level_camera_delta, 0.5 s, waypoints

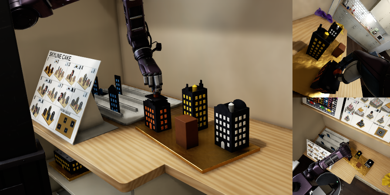R 7 335 1103, 1 100 2, 39 1 -92, 11, tips 12 25 104, 20 48 107, 5 49 105, -9 34 54, -18 33 49. Base. Camera 486, -2 31 95, 100 8 0

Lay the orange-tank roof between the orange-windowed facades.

R500507500500500500489t501503499i499498499m500500500r500500501l500500500 B500500500
